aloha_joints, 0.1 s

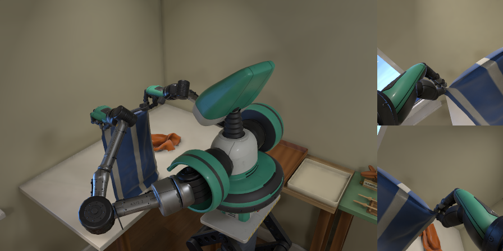R joints 69 27 -41 126 21 -104 49, 508 -70 395, 48 2 -88, 88 4 48, 0, tips 13 39 123, 24 49 125, 6 43 123, -10 43 56, -22 42 51. L joints 78 61 -44 129 50 -79 51, 508 174 412, 47 -7 -88, -87 11 -48, 0, tips 15 -37 125, 25 -48 125, 7 -48 126, -10 -43 56, -22 -42 51. Torso joints 275. Base. Camera -424 848 1072, 52 -68 -51, -79 -61 0
[1.361, 1.067, -0.765, 2.257, 0.872, -1.379, 0.895, 0.00, 0.015, -0.037, 0.125, 0.025, -0.048, 0.125, 0.007, -0.048, 0.126, -0.010, -0.043, 0.056, -0.022, -0.042, 0.051, 1.213, 0.464, -0.722, 2.191, 0.363, -1.812, 0.861, 0.00, 0.013, 0.039, 0.123, 0.024, 0.049, 0.125, 0.006, 0.043, 0.123, -0.010, 0.043, 0.056, -0.022, 0.042, 0.051, 0.275, 0.000, 0.000, 0.000]

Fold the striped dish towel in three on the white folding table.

[1.341, 1.036, -0.794, 2.191, 0.844, -1.337, 0.858, 0.00, 0.017, -0.058, 0.117, 0.021, -0.039, 0.121, 0.005, -0.039, 0.120, -0.011, -0.043, 0.056, -0.021, -0.042, 0.051, 1.196, 0.476, -0.744, 2.132, 0.353, -1.735, 0.861, 0.00, 0.017, 0.052, 0.118, 0.021, 0.039, 0.122, 0.005, 0.040, 0.121, -0.010, 0.043, 0.056, -0.021, 0.042, 0.051, 0.275, 0.000, 0.000, 0.000]
